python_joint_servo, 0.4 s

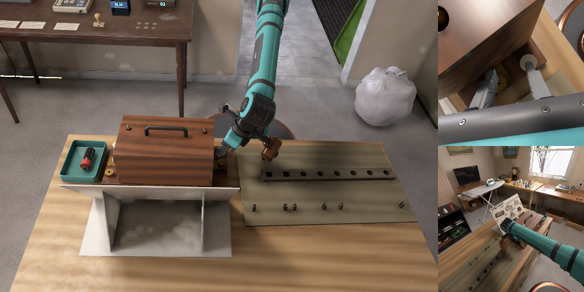R joints 15 -8 110 -25 85 -72, 506 -218 76, -22 -37 -90, -87 49 1, 43. Camera 1329 -367 954, -68 11 -72, 11 99 5
arm.servo_j([0.267, -0.135, 1.926, -0.429, 1.481, -1.256])
arm.gripper.move(0.043)

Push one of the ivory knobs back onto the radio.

arm.servo_j([0.277, -0.253, 2.027, -0.434, 1.321, -1.629])
arm.gripper.move(0.046)
